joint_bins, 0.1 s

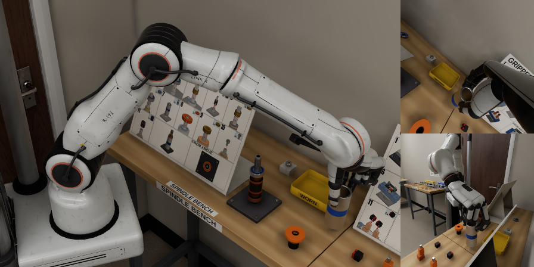R joints 27 29 90 29 61 -106, 681 -161 134, 1 3 -100, 80 60 3, 43, tips 21 31 177, 34 96 178, 9 95 178, -15 61 79, -31 59 72. Torso joints 579. Base. Camera 23 -1036 1078, 25 76 -60, 95 -31 1

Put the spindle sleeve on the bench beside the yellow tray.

128 129 128 129 127 127 53 126 128 128 128 128 128 128 128 128 128 128 128 128 128 128 128 128 128 128
